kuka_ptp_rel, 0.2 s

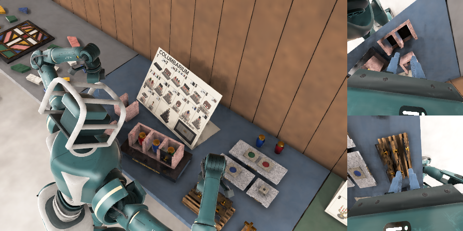R joints 134 74 -111 118 -69 104 -63, 348 -333 147, 0 0 -100, -95 -30 0, 19. L joints 169 78 -119 132 -44 115 32, 216 304 221, 0 0 -100, 49 87 0, 31. Torso joints 256. Base. Camera -144 -752 1308, 39 53 -75, 83 -56 4

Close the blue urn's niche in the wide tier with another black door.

R: PTP_REL {A1 -0.33, A2 3.37, A3 0.46, A4 -2.66, A5 -2.25, A6 2.44, A7 -4.33}
